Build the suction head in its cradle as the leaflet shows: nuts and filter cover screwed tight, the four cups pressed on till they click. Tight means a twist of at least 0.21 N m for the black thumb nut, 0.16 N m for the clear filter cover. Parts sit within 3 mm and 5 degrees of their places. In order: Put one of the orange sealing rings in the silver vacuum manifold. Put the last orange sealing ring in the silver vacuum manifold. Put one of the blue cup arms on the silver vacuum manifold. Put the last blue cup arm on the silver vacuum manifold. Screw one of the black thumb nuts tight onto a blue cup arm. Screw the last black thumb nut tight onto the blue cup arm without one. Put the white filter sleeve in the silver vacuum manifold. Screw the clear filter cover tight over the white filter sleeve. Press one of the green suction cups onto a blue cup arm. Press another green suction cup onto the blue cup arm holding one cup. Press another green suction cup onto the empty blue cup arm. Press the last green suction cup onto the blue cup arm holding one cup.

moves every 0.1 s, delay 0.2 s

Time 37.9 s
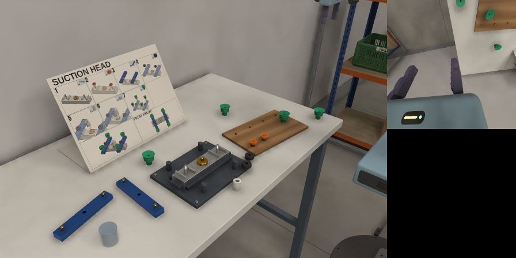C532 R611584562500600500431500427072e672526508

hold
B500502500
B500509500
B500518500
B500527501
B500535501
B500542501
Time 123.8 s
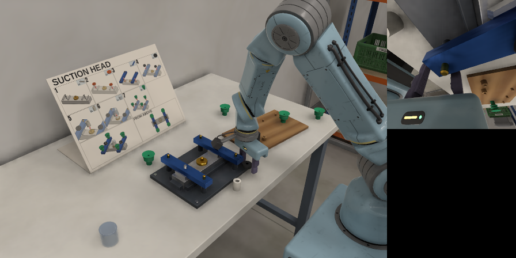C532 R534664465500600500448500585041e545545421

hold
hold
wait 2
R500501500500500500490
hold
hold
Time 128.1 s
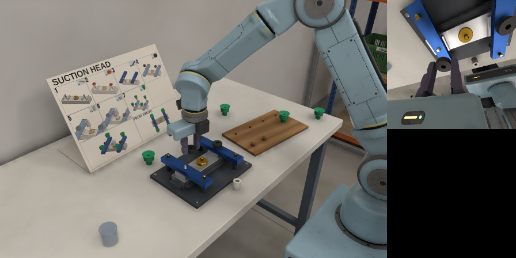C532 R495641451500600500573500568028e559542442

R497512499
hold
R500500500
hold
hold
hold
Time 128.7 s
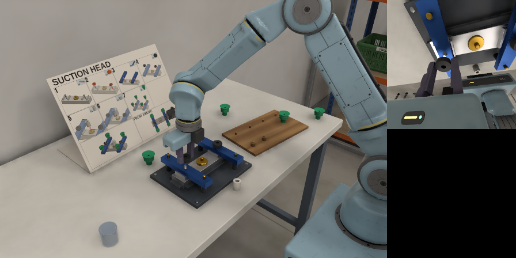C532 R492647450500600500570500572028e555544443

hold
R500504500500500501500
R499507500
R499507500
R499506500500501501500
R501506499500511500500
R502505498500524500500
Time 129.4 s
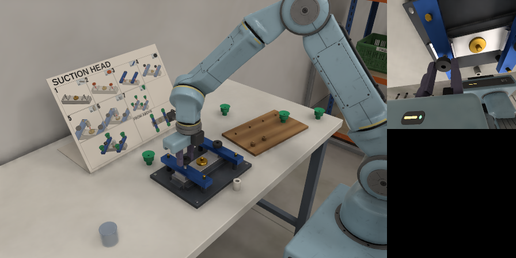C532 R492649450499600500570500571028e554545444

R503504496500538500500
R503503495500549500500e495496479
R502502494500554500500
R500502493500557500500
R499502493500558500500
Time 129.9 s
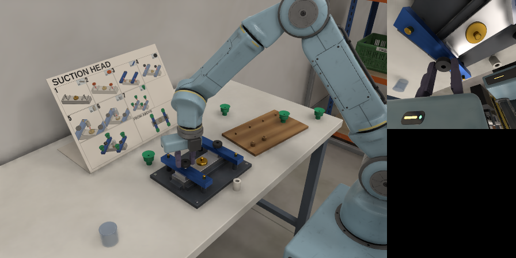C532 R493651448499600500599501515028e552544435

R498502494500557500500
R496502495500558500500
R495502496500557500500
R494502497500557500500e488505477
R494502498500557500500
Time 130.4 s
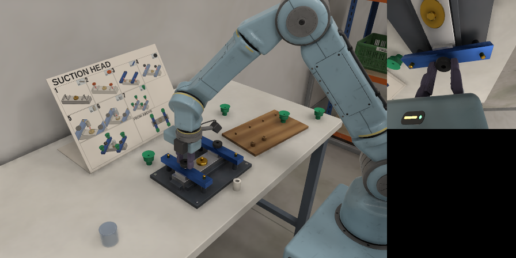C532 R492651445500600501558501419028e548544424

R493502500500558500500
R493502501500558500500
R493501503500558500500
R494501504500557500500
R495501505500557500500e487511480
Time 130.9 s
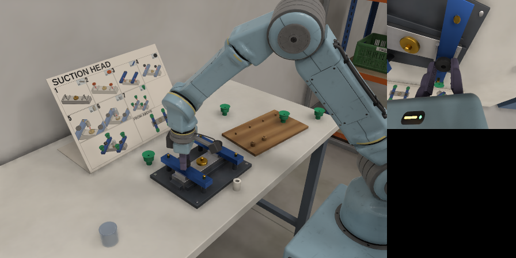C532 R488651444501600501456501410028e542547414

R496501506500557500500
R498501506500557500500
R499501507500557500500
R500501507500556500500
R502501506500557500500
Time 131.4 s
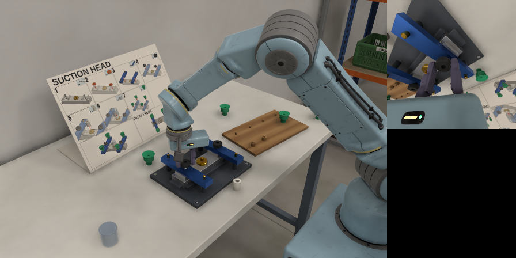C532 R486651448501600500400501498028e535553404

R503501506500558500500e489516478
R504500505500558500500e488517478
R505500503500557500500e489517478
R506501502500557500500
R506501501500556500500
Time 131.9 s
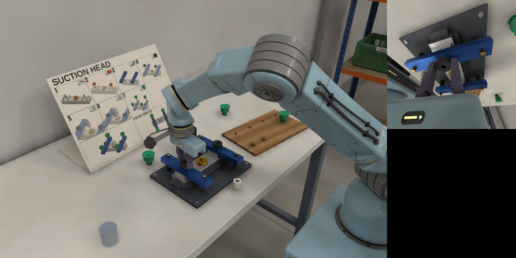C532 R488651451500600499453501588028e530561393

R507501500500557500500
R506502498500558500500
R506502497500557500500
R505502496500557500500
R504502495500555500500
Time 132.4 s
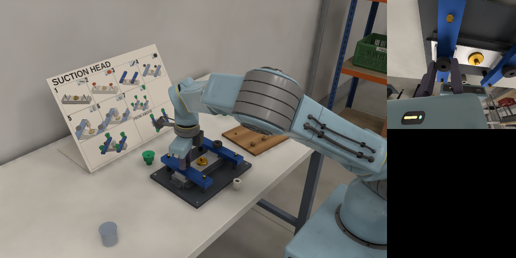C532 R492651451499600500555501583028e524573381

R502502497500536500500
hold
R500502501500502500500
hold
R500502501500500500514
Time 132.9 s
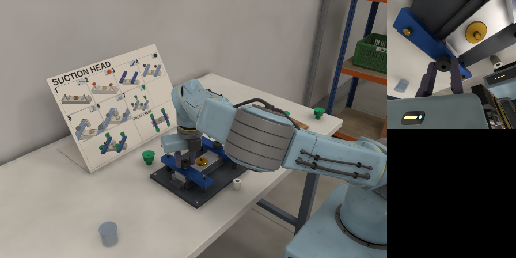C532 R493651449499600500594501533028e522581375

R500502501500500500511
hold
R500501500500499500500
hold
R502501500
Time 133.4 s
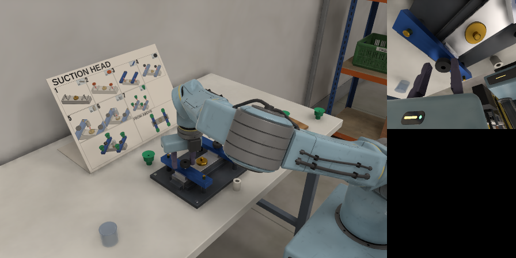C532 R493652449499600500595501532040e522581375

R503501501500497499500
R501500504500477499500
R498500506500454500500e506479517
R495499507500443500500
R493500506500442500500
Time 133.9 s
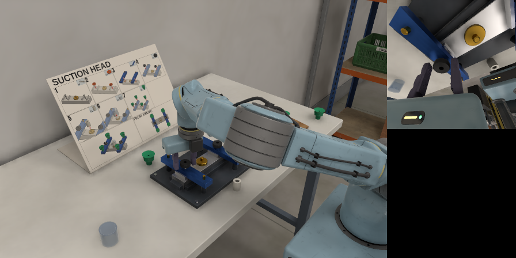C532 R494652450500600500584500555040e523576379

R491500504500442500500
R491500502500441500500
R491499500500442500500
R490499498500442500500
R491500495500442500500
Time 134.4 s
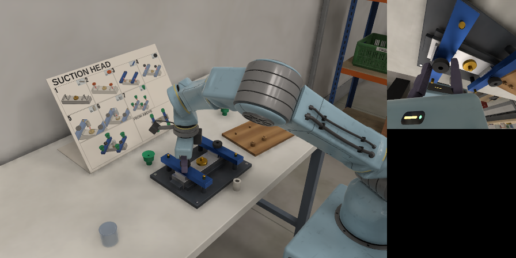C532 R489652452500600500487500599040e529563392

R492500493500442500500
R494499493500441500500
R496499492500442500500e509488516
R498499491500442500500
R501500490500441499500
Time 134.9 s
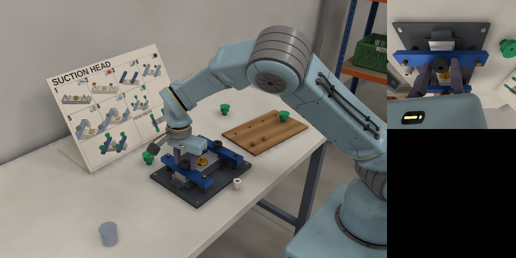C532 R485652450500600500405500532040e534555403

R503499491500441500500
R504499491500441500500
R507500492500442500500
R509501495500442500500
R510500497500441500500
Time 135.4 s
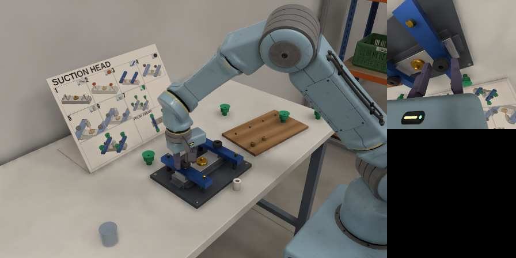C532 R486651444500600500431500428040e541548413

R509500498500441500500e510493516
R509500500500441500500
R509500502500442500500
R509500505500441500500
R507500507500441500500
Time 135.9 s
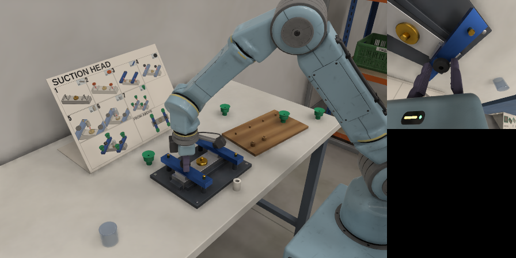C532 R491652443500600500535500406040e547544423

R504500508500443500500
R504500509500444500500
R502500509500445500500
R500500509500444500500e505503520
R496500507499444500500e503505519
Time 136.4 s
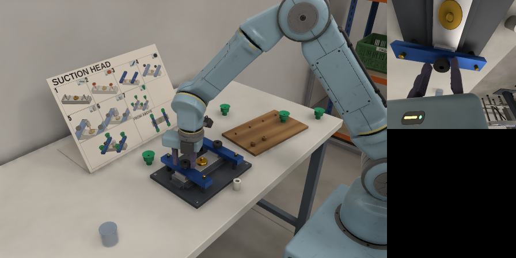C532 R494652447500600500599500489040e552544436

R493500505499444500500
R494500504500458500500
R498500502500482500500
R499499500500497500500
hold
